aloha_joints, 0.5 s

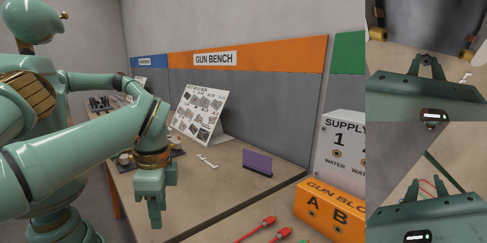R joints 122 109 -117 132 120 -114 97, 271 -451 981, 0 0 -100, 56 83 0, 39. L joints 92 6 -104 91 111 -89 23, 425 -30 908, 1 -1 -100, 100 1 1, 28. Torso joints 342. Base. Camera 167 -782 1287, 44 84 -30, 88 -48 -6
[1.614, 0.109, -1.821, 1.587, 1.944, -1.555, 0.398, 0.25, 2.131, 1.905, -2.038, 2.310, 2.097, -1.998, 1.685, 0.35, 0.342, 0.000, 0.000, 0.000]

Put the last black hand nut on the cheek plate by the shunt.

[1.773, 0.280, -1.911, 1.783, 2.015, -1.471, 1.101, 0.16, 2.131, 1.904, -2.038, 2.311, 2.097, -1.998, 1.686, 0.35, 0.342, 0.000, 0.000, 0.000]
